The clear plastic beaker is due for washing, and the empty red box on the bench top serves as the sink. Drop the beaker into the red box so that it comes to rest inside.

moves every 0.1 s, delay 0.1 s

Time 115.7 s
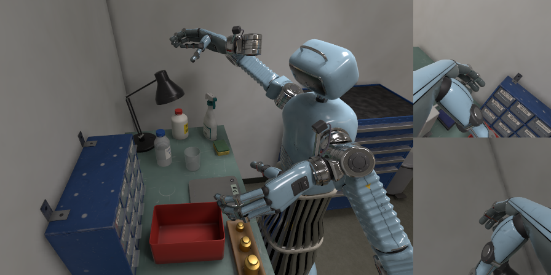C536 R480563475422544456442472576108t516523626i525655627m507655627r489656622l472656603e536585534 L520604350436538566568488573108t516477626i525345627m507345627r489344622l472344603e611641315

hold
L495501504499502500500
L486503511497505499500
L477506520494508499500
L471508528492511500500
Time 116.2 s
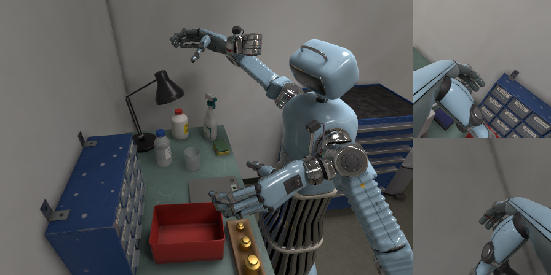C536 R480563475422544456442472576108t516523626i525655627m507655627r489656622l472656603e536585534 L516605353439541568571490569108t516477626i525345627m507345627r489344622l472344603e610639314

L470510533491514500500
L472512536490515501500
L476513537489515502500
L480513538489514502500
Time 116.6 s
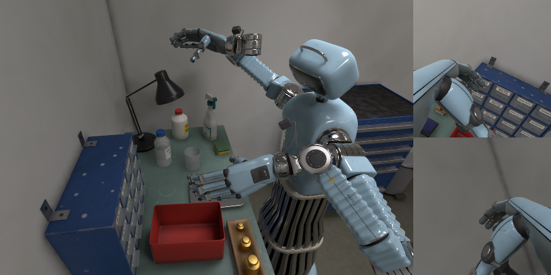C536 R480563475422544456442472576108t516523626i525655627m507655627r489656622l472656603e536585534 L504611368454551573584499554108t516477626i525345627m507345627r489344622l472344603e604631312

L483513539490514502500
L485514539490515503500
L487514539489515504500
L490514538489514504500
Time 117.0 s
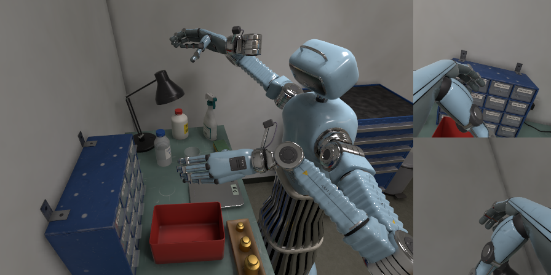C536 R480563475422544456442472576108t516523626i525655627m507655627r489656622l472656603e536585534 L498617385468562572594510533108t516477626i525345627m507345627r489344622l472344603e597621312

L492514539489514504500
L493515540489515504500
L494515541489515505500
L495515541489514505500
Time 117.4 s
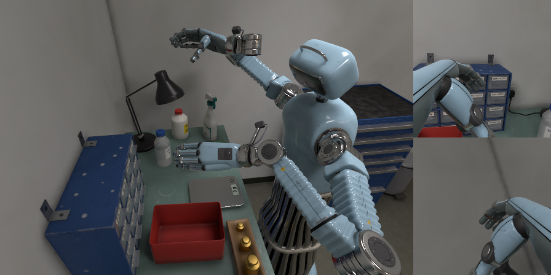C536 R480563475422544456442472576108t516523626i525655627m507655627r489656622l472656603e536585534 L495624402479572566598519510108t516477626i525345627m507345627r489344622l472344603e582624314

L497516541489514505500
L498517541489514506500
L498517541489513506500
L499517542489513506500
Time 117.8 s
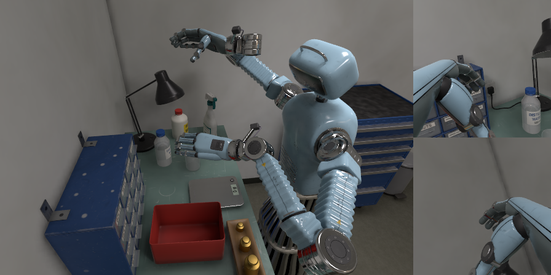C536 R480563475422544456442472576108t516523626i525655627m507655627r489656622l472656603e536585534 L493632419485581557595527486108t516477626i525345627m507345627r489344622l472344603e567631321

L500518543488513507500
L500519544488512507500e467509525
L501521546488511507500e466508530
L502522547488511508500
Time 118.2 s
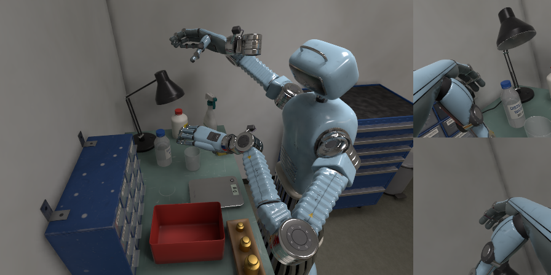C536 R480563475422544456442472576108t516523626i525655627m507655627r489656622l472656603e536585534 L493641437486589544588532464108t516477626i525345627m507345627r489344622l472344603e553636331

L502524548488511508500
L501527548488510508500
L500527544489508507500
L500526537490505507500
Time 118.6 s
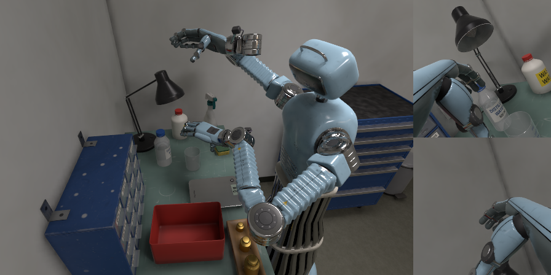C536 R480563475422544456442472576108t516523626i525655627m507655627r489656622l472656603e536585534 L493652457481594530577533445108t516477626i525345627m507345627r489344622l472344603e540641346

L500523527493503506500e488509526
L499519517495502504500e494507516
L499512509497502502500
hold
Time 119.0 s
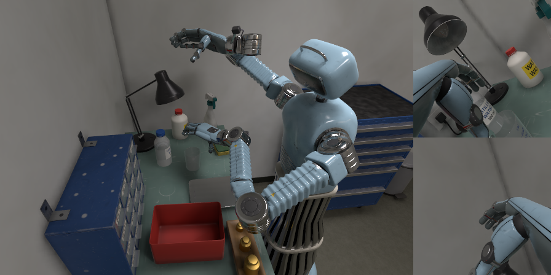C536 R480563476422544456442472576108t516523626i525655627m507655627r489656622l472656603e536585534 L493662467476595521572532438108t516477626i525345627m507345627r489344622l472344603e534644358

hold
hold
L500500500
L499501501
L495507503501500500500
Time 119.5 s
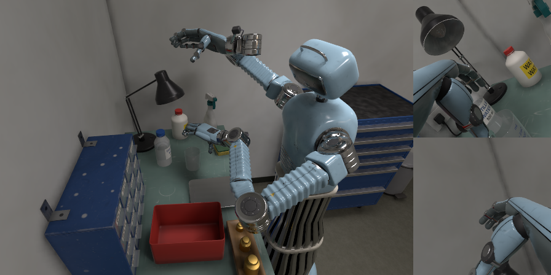C536 R480563475422544456442472576108t516523626i525655627m507655627r489656622l472656603e536585534 L493662467475595521571532438108t516477626i525345627m507345627r489344622l472344603e534645359

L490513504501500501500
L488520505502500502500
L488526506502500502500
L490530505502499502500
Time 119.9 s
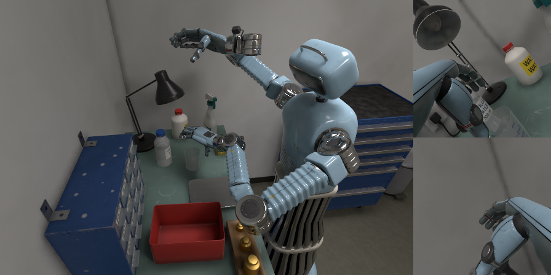C536 R480563476422544456442472576108t516523626i525655627m507655627r489656622l472656603e536585534 L488669469474594523571535438108t516477626i525345627m507345627r489344622l472344603e535649360

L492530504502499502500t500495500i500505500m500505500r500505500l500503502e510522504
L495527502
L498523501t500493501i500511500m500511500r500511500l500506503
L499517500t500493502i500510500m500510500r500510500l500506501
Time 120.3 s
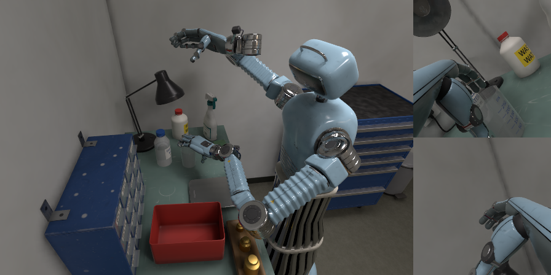C536 R480563476422544456442472576108t516523626i525655627m507655627r489656622l472656603e536585534 L485682471472593524570537439107t516473626i525350627m506349627r489349622l472347605e539658362

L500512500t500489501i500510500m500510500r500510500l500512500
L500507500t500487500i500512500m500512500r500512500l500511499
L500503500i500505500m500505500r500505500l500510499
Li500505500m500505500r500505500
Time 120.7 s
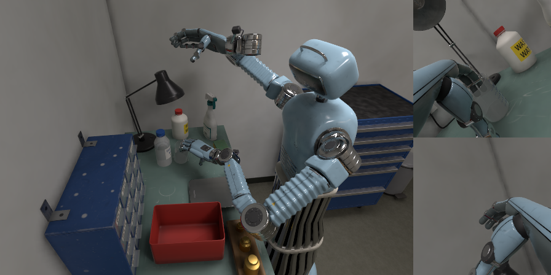C536 R480563476422544456442472576108t516523626i525655627m507655627r489656622l472656603e536585534 L484686471472593524570537440081t516462630i525365627m506364627r489364622l473362606e541662363

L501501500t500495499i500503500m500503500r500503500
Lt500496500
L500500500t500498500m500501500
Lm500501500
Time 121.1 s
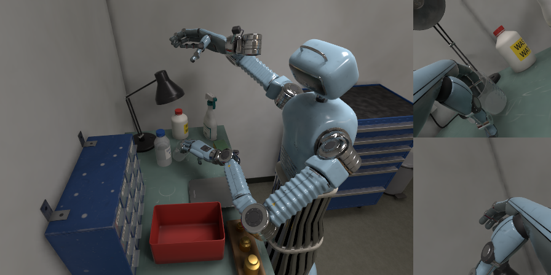C536 R480563476422544456442472576108t516523626i525655627m507655627r489656622l472656603e536585534 L485687471472593524570537440071t516455628i525368627m506368627r489367622l473365606e542663363

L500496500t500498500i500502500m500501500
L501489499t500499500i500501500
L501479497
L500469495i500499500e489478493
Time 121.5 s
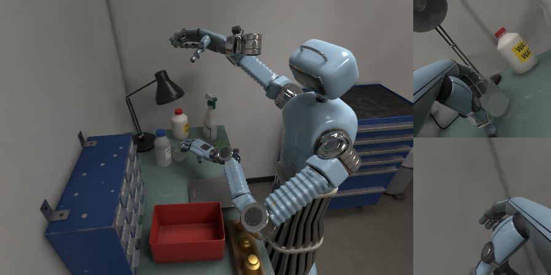C536 R480563476422544456442472576108t516523626i525655627m507655627r489656622l472656603e536585534 L485684471472593524571537440068t516454628i525369627m506368627r489367622l473365606e541662363

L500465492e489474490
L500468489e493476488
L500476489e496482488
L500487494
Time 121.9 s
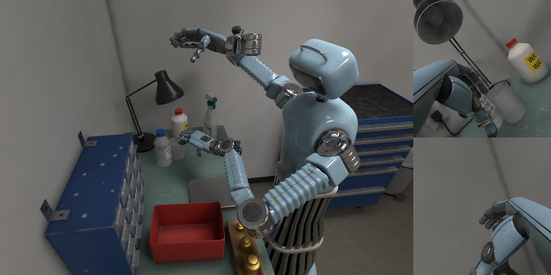C536 R480563476422544456442472576108t516523626i525655627m507655627r489656622l472656603e536585534 L484670467472593524570537440069t516454628i525369627m506368627r489367622l473365606e537652359

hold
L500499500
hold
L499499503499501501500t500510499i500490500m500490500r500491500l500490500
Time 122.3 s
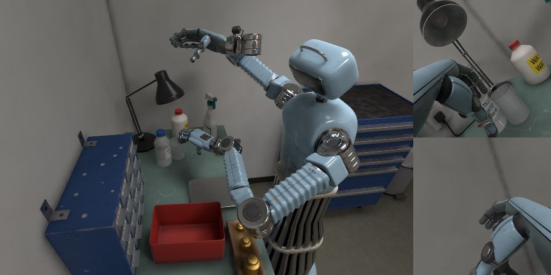C536 R480563476422544456442472576108t516523626i525655627m507655627r489656622l472656603e536585534 L484668466472593524571537440069t516454628i525369627m506368627r489367622l473365606e536649357

L495498513495504502500t500516500i500483500m500479500r500484500l499478496
L491497523491506502500t500520500i500479500m500479500r500479500
L489497527489507502500t500515499m500487499l500493499
L487498526487508503500t500511498l501503503
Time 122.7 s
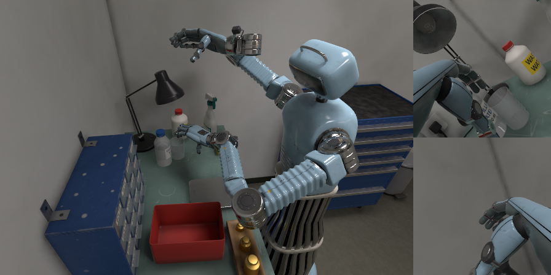C536 R480563475422544456442472576108t516523626i525655627m507655627r489656622l472656603e536585534 L482667473471594517565533432106t516470628i525348628m506348628r489348623l472343602e532645362

L486499524487509503500m500498500l500501501
L485499523487509503500t500503499r500499500l500499499e485466528
L484501522488508503500t500500499e488469528
L483502519491506503500e492477527
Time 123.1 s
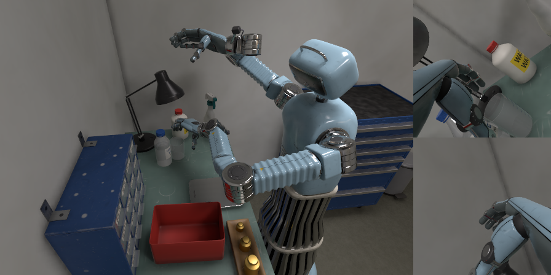C536 R480563475422544456442472576108t516523626i525655627m507655627r489656622l472656603e536585534 L475667483468595502554520418108t516478626i525345628m506344627r489344623l472345603e524631375

L484503514495503502500t500499500
L488502509498501501500
L494502504
hold
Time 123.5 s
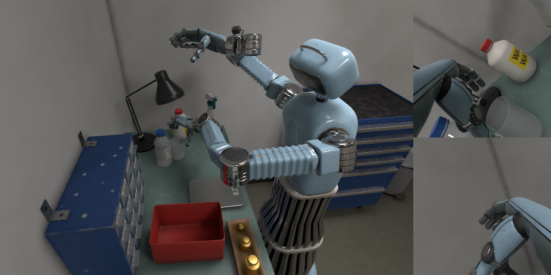C536 R480563476422544456442472576108t516523626i525655627m507655627r489656622l472656603e536585534 L469668489466594497550515415108t516476626i525345628m506344627r489344623l472344603e522624384

R501499500
hold
L499502501
L495509503500501500500
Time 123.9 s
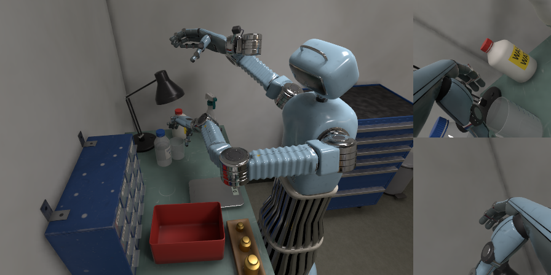C536 R480563476422544456442472576108t516523626i525655627m507655627r489656622l472656603e536585534 L469669489466594497550516415108t516477626i525345628m506344627r489344623l472344603e522624385

L492517505499502500500
L491525506498502500500
L493529505498502500500t500495500i500505500m500505500r500505500l500503503
L495527502498501501500
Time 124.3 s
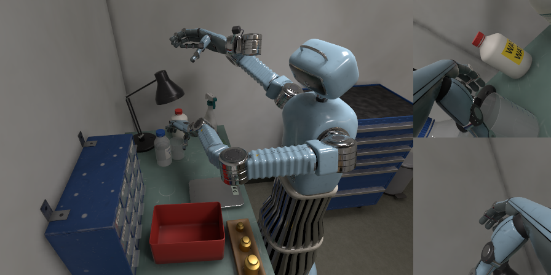C536 R480563476422544456442472576108t516523626i525655627m507655627r489656622l472656603e536585534 L465677491466594496548514413108t516476626i525345628m506344627r489344623l472344603e522627388

L497522500499501501500t500493502i500512500m500512500r500512500l500508503
L498516499t500492502i500510500m500511500r500511500
L499511499t500490500i500511500m500512500r500512500l500511499
L500507500t500488500i500511500m500512500r500512500l500510499
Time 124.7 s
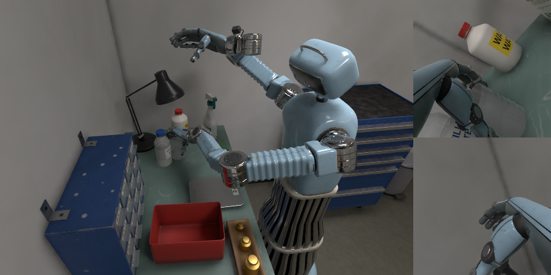C536 R480563476422544456442472576108t516523626i525655627m507655627r489656622l472656603e536585534 L464686491465594495547513413093t517467628i525358628m506358627r489357623l472353607e523633391

L500504500i500505500m500505500r500505500l500510499
Li500505500m500505500r500505500l500504500
Lt500498498m500501500l500502500
Lt500504501i500503500m500504500r500505500l500504500
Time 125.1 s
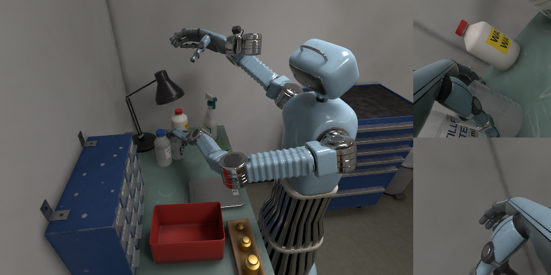C536 R480563476422544456442472576108t516523626i525655627m507655627r489656622l472656603e536585534 L464688491465594495547513413078t516460628i525366628m506364627r489366622l473364606e524634391

Lt500497502i500507500m500506500
L502496500t500490503i499510501m500508500
L505489501m500505500
L511480501t500490500i500508501m500506500r500502500l500502500e497487495
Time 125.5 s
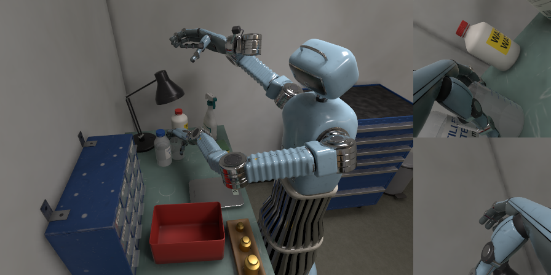C536 R480563476422544456442472576108t516523626i525655627m507655627r489656622l472656603e536585534 L464687491465594495547513413072t516458630i524371628m506368627r489370623l473368606e524634391

L519472499t500492499i500508500
L525469497l500501500
L527473495r500502500
L522482494i499508500
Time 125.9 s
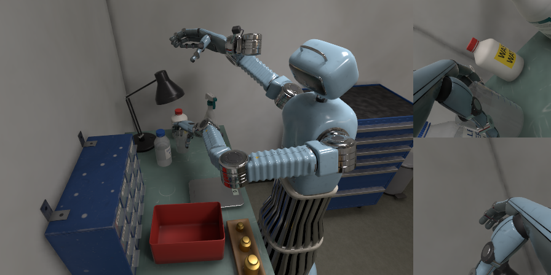C536 R480563476422544456442472576108t516523626i525655627m507655627r489656622l472656603e536585534 L473675491465594496547513413074t516459629i525370628m506367628r489371622l473370606e523629387

L511491496
hold
hold
hold
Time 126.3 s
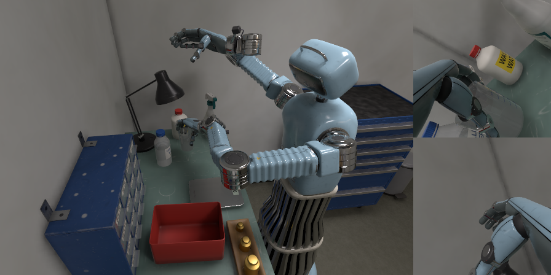C536 R480563476422544456442472576108t516523626i525655627m507655627r489656622l472656603e536585534 L477672489465594495547513413074t516459629i525370628m506367628r489371622l473370606e523627383

L502493492500497500500
L502486481500495500500
L503482470500492500500e502487479
L503480462500489499500e504487473
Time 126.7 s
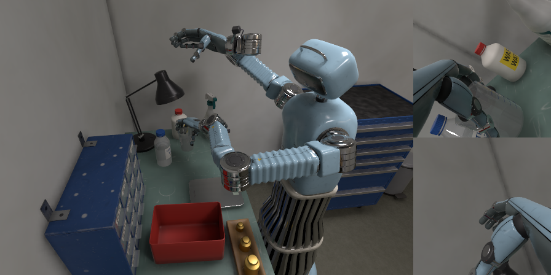C536 R480563476422544456442472576108t516523626i525655627m507655627r489656622l472656603e536585534 L477668484466594494551513415074t516459629i525370628m506367628r489371622l473370606e523625380

L504480457500487499500e506489471
L504482453499485500500
L504484451499484500500
L505485451499483499500
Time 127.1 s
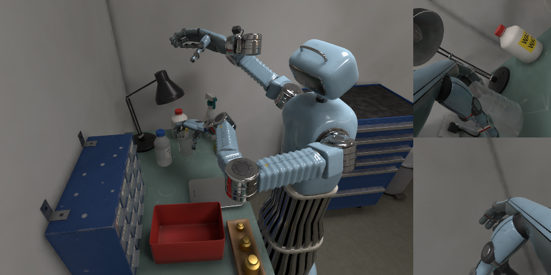C536 R480563476422544456441472576108t516523626i525655627m507655627r489656622l472656603e536585534 L479660464467594487567514427074t516459629i525370628m506367628r489371622l473370606e525621368

L504487451499483499500e510488476
L504488451499482499500e510487478
L504489451499482499500e511489478
L504490451499482499500e511492481
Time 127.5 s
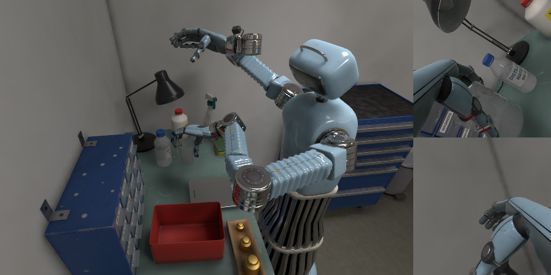C536 R480563476422544456441472576108t516523626i525655627m507655627r489656622l472656603e536585534 L481654443473594480584513447074t516459629i525370628m506367628r489371622l473370606e530617357

L504490451499481500500e511491482
L504491451499481500500e512489482
L503492450499482499500
L504493449499482499500
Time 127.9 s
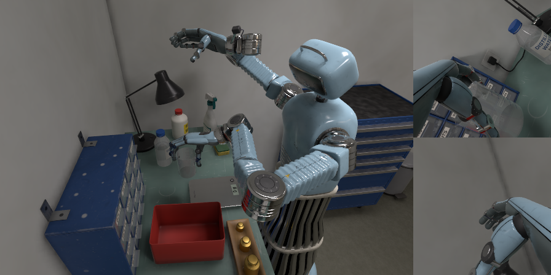C536 R480563476422544456442472576108t516523626i525655627m507655627r489656622l472656603e536585534 L482650421479594473595513472074t516459629i525370628m506367628r489371622l473370606e535613347

L504494449499482499500
L504496449499483499500
L504497448499484500500
L504499449499485500500e523493478
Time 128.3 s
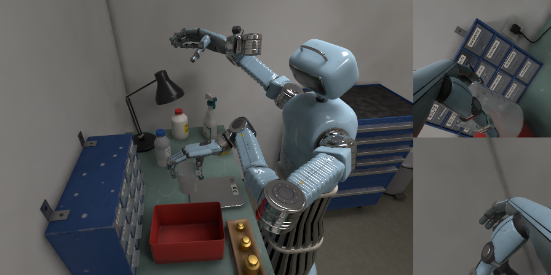C536 R480563476422544456442472576108t516523626i525655627m507655627r489656622l472656603e536585534 L484648396488594468599512500074t516459629i525370628m506367628r489371622l473370606e545611336

L504501454499487499500
L503502460500490499500
L502503470500493500500
L502503480499495500500
